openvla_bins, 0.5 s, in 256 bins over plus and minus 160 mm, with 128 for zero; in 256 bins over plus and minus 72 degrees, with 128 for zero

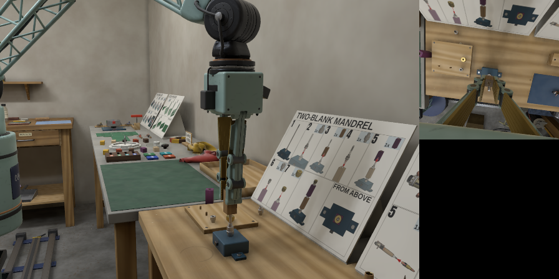R 43 105 753, 0 99 16, 33 15 -93, 21. Camera 346, 0 -99 -15

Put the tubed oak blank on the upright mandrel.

128 137 130 128 128 128 17
